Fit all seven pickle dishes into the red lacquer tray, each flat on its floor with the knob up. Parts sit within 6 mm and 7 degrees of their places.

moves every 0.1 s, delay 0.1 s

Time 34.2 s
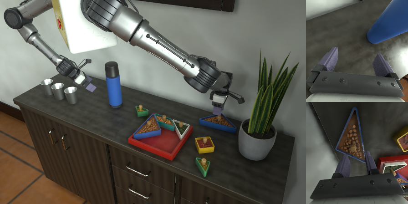C535 R579702508494600499456496410040e540614449 L410696566557576532545504411094e331598577

R502509500
R499506500
hold
hold
hold
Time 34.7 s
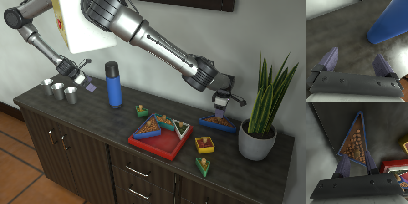C535 R581706509495600499456496410040e539615454 L409696566557576532545504411094e331598577

R500507500
R499514500
R498516501
R499514501
R500511500
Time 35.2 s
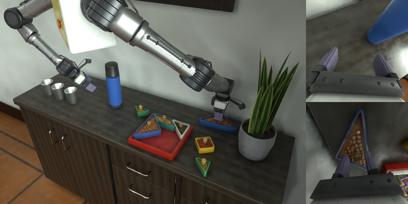C535 R580712509495600499456496410040e538618457 L409696566557576532545504411094e331598577

R499508500
R500504499
hold
R500500500
hold
hold
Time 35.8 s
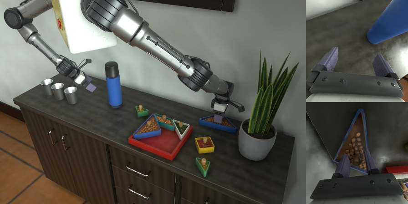C535 R580714508495600499456496410040e536619460 L409696566557576532545504411094e331598577

hold
R500500500501500500460
hold
hold
hold
hold
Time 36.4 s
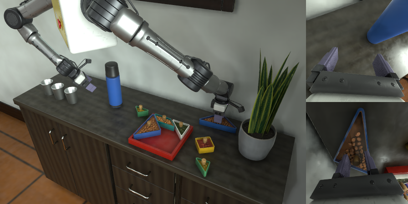C535 R580715508495600499456497410034e536619459 L409696566557576532545504411094e331598577

hold
hold
hold
R501494500
R501483500
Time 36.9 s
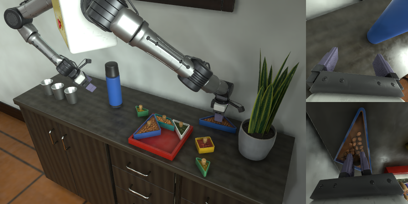C535 R580714508495600499456497410018e536619459 L409696566557576532545504411094e331598577

R502470501
R502459501
R501464501
R500482500
R499496501
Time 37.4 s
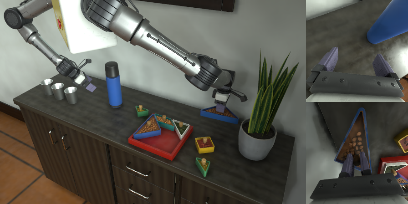C535 R581699508495600499456497410018e541612449 L410696566557576532545504411094e331598577

R500499501
hold
R496493498
R486486493500501500500
R473484487
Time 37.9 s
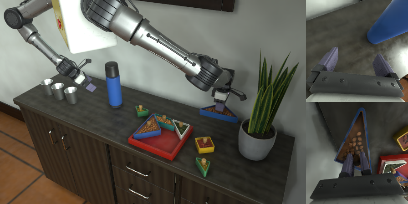C535 R579697508495600499456497410018e542612448 L409696566557576532545504411094e331598577

R461489482500501500500
R452496479500502501500
R450499477500502501500
R451499477500502501500
R451499478500502500500
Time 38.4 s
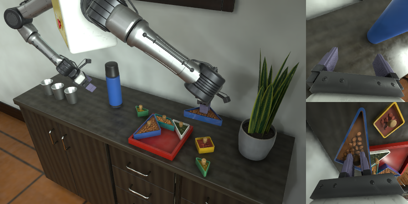C535 R556693497495600500453497412018e539610429 L409696566557576532545504411094e331598577

R450500479500502500500
R450500479
R450499478500502501500
R451499478
R450499477499502500500
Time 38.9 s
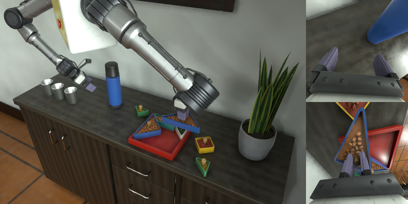C535 R528693486495600500450497414018e531611413 L409696566557576532545504411094e331598577

R450499477499502500500
R453500479500502501500
R457502481
R466505485500501500500
R477511490
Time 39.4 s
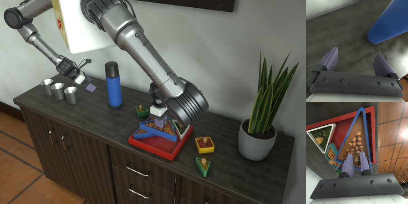C535 R503694474495600500447497415018e521613403 L409696566557576532545504411094e331598577

R488513495
R496512499
R500507500
hold
R500499500
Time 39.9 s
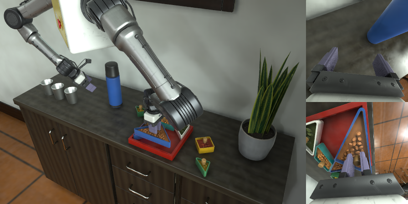C535 R498700472495600499447497416018e518617402 L409696566557576532545504411094e331598577

hold
hold
R500502500
R501506501
R501510501
R500512500
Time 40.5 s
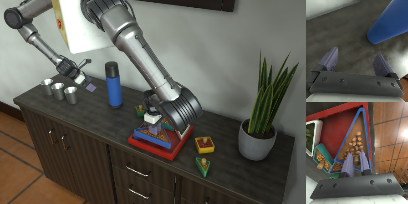C535 R498702473495600499447497415018e517617403 L409696566557576532545504411094e331598577

R499513500
R499514500
R498512501
R498509500
R498506500
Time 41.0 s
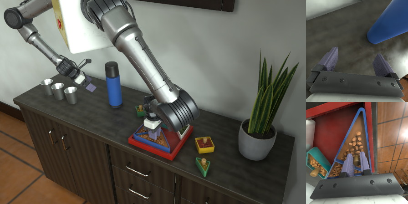C535 R497710473495600499447497415018e516621405 L409696566557576532545504411094e331598577

R499503500
R500501500
hold
hold
R500501500500501500522
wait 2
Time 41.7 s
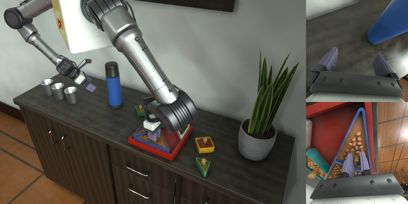C535 R497712473495600500446497416018e515622406 L409696566557576532545504411094e331598577

hold
R500501500
hold
hold
hold
R500494500
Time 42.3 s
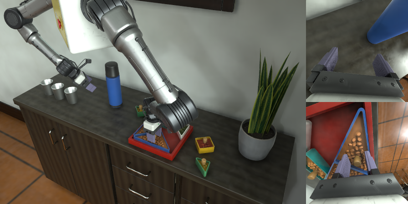C535 R497712473495600500446497416040e515622406 L409696566557576532545504411094e331598577

R500484499
R506476495500502500500
R517474488500505500500
R529480480500509500500
R536490474500513500500
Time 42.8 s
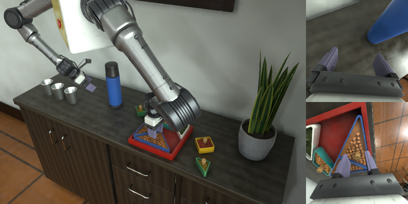C535 R500703470495600500443497418040e517616401 L409696566557576532545504411094e331598577

R539497470500515500500
R541499469500515500500
R542500470500515500500
R542500471500515500500
R541500471500515500500
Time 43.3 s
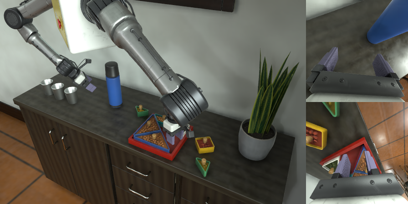C535 R521700455495600501423497436040e518603391 L409696566557576532545504411094e331598577

R541500471500514500500
R539501473500513500500
R534501476500512500500
R527504480499510500500e504495501
R520509486499507499500
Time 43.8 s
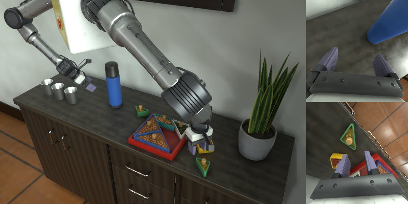C535 R542700440495600503409496458040e519596387 L410696566557576532545504411094e331598577

R512512492500504499500
R504512496500502500500
R501508499
hold
hold
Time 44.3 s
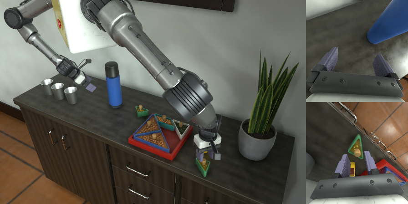C535 R548706436495600503406497465040e520598389 L409696566557576532545504411094e331598577

hold
hold
R499507501
R498514501
R498517501
R499515500
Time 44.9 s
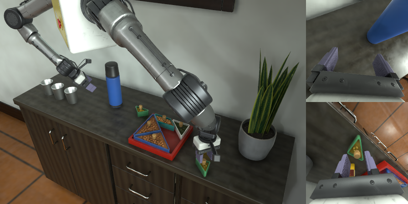C535 R548709436495600502406496465040e520600390 L409696566557576532545504411094e331598577

R500511500
R500508500
hold
R500501500
hold
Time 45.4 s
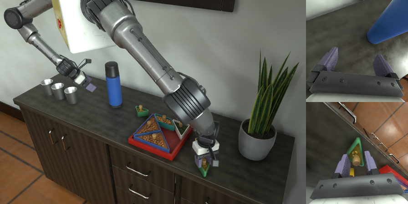C535 R547714436495600503406497465040e520603393 L409696566557576532545504411094e331598577

hold
R500500500500500500460
hold
hold
hold
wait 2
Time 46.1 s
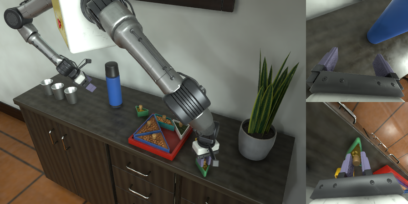C535 R548714436495600503406497465019e520603393 L409696566557576532545504411094e331598577

hold
hold
R500494500
R500484500
R501471500
R501460500
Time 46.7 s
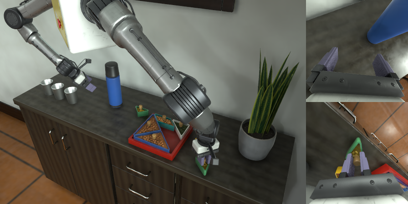C535 R547711436495600502406497465018e520601391 L409696566557576532545504411094e331598577

R500465500
R500483500
hold
hold
hold
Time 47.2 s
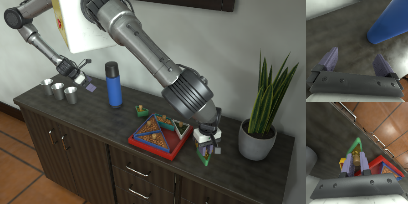C535 R547698436495600503406496465018e519593386 L409696566557576532545504411094e331598577

R497492503500492500500
R493485508500483500500
R489487512500475500500
R486494515500469500500
R484498516500466500500
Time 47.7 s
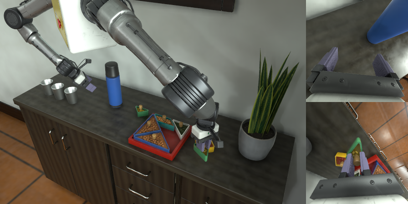C535 R545694439495600501417497445018e519591385 L410696566557576532545504411094e331598577

R484499516500466501500
R484499516500466501500e507502507
R484500516501465500500
R485500516501465500500
R484500516500466500500
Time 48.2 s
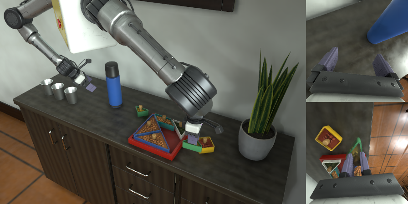C535 R537694447495600498468497405018e522593388 L410696566557576532545504411094e331598577

R485499517500466500500
R485499516500466501500
R485500516500466500500
R484500516500466500500
R484500516500466500500
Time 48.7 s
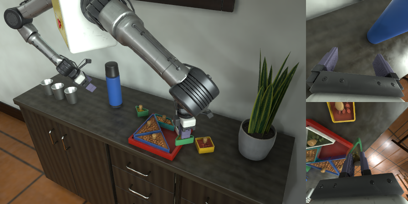C535 R529694457497600496533497406018e525596392 L410696566557576532545504411094e331598577

R485500516500466500500
R486502514500469500500
R488504512500473501500e509505513
R491509509500480501500e507506513
R495513506500487500500e504508511
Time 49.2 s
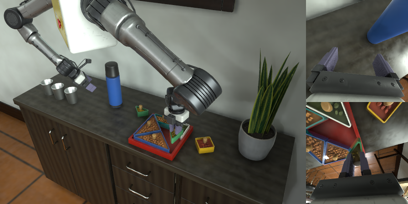C535 R522695465499600495581497441018e529600399 L409696566557576532545504411094e331598577

R496513503500494500500
R499510501500498500500
R500505500
hold
hold
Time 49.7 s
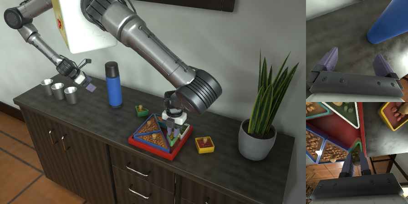C535 R520700467500600495588497452018e529603403 L409696566557576532545504411094e331598577

hold
R500503500500500499500
R500506500
R500510501
R501512501
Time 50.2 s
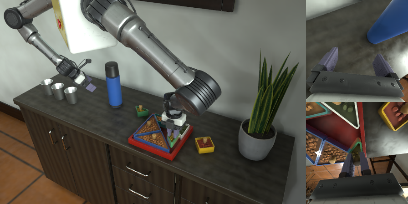C535 R520702467501600495588497452018e529604403 L409696566557576532545504411094e331598577

R500514500
R499515498
R499514497
R500510497
R500506498
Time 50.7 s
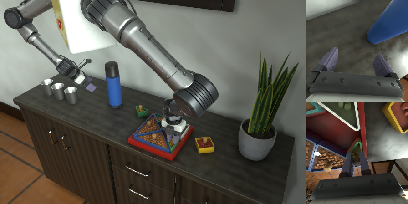C535 R520710467501600495588497452018e528608406 L409696566557576532545504411094e331598577

R500504499
R500502500
R500501500501500500500
hold
hold
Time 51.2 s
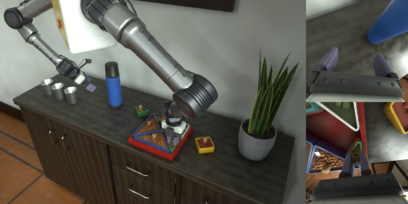C535 R520711466501600495588497452018e528609406 L409696566557576532545504411094e331598577

R500502500500500500522
hold
hold
hold
hold
hold
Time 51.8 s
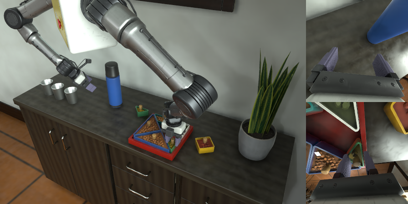C535 R520712466501600495588497452040e528609406 L409696566557576532545504411094e331598577

R500498500
R500489499
R502480499
R512475500
R524476503
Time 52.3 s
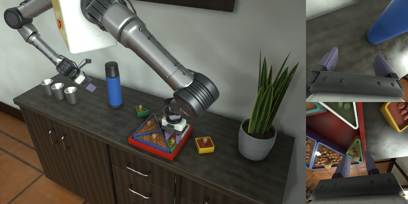C535 R521706466501600495588497452040e528606404 L409696566557576532545504411094e331598577

R537485504
R545494504
R547499503499500501500
R545501503
R540502503500500500500
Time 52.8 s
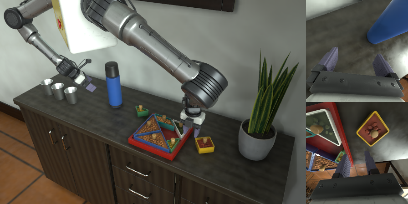C535 R543701468500600495588497452040e534599405 L409696566557576532545504411094e331598577

R535503503
R526507501
R517511501
R507511500
R501508500
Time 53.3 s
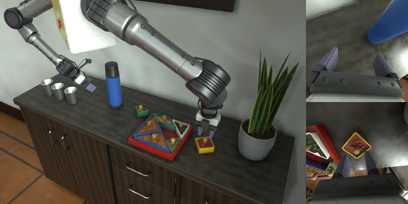C535 R557704469500600495588497452040e537600411 L409696566557576532545504411094e331598577

R500504500
hold
R500500500
hold
R500501500
R499507500
R498514501
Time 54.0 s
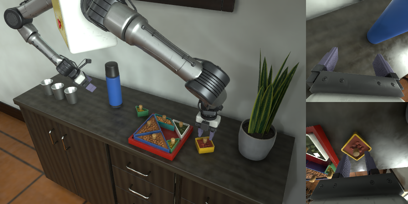C535 R557706469500600495588497452040e537601413 L409696566557576532545504411094e331598577

R498516501
R500514501
R501511500
R500508500
R499504500
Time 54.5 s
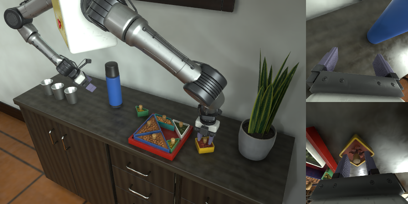C535 R557713469500600495588497452040e536606416 L410696566557576532545504411094e331598577

hold
hold
R500500500500500500460
hold
hold
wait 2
